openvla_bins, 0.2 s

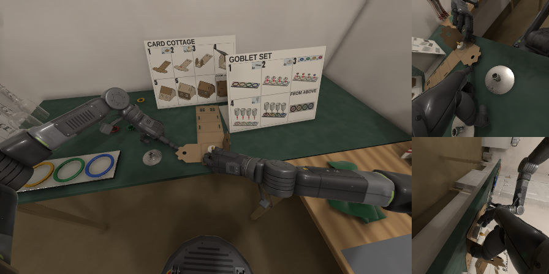R 49 68 527, -14 -31 94, -99 14 -10, 57, tips 15 10 124, 24 83 126, 6 83 125, -10 40 66, -21 39 60. L -210 32 597, -11 63 77, -98 -18 1, 61, tips 16 -18 107, 27 -143 98, 6 -43 74, -10 -40 66, -22 -39 60. Base. Head 3 40. Camera 473, -1 -64 -77

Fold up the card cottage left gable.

129 130 130 127 128 128 152 128 128 128 128 128 128 128 128 128 128 128 128 128 128 128 128 128 128 128 128 128 159 128 128 128 129 129 129 128 128 128 128 128 128 128 128 128 128 128 128 128 128
